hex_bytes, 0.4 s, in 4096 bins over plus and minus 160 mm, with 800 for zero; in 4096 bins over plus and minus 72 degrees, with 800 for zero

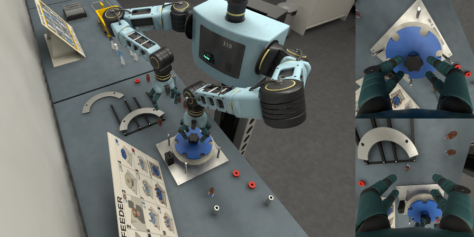R -70 750 742, -1 100 0, 91 1 41, 69, tips 18 -43 131, 19 43 131, -19 43 131, -19 -43 131. L 51 774 582, 0 100 0, 98 0 -21, 46, tips 18 31 131, 19 -31 131, -19 -31 131, -19 31 131. Base. Camera 1753, -1 76 65, 100 2 0

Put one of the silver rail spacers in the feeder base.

8008008008008008006048008008008008008008008008008008008007F47F178E800800800967800800800800800800800800800800800800800800800
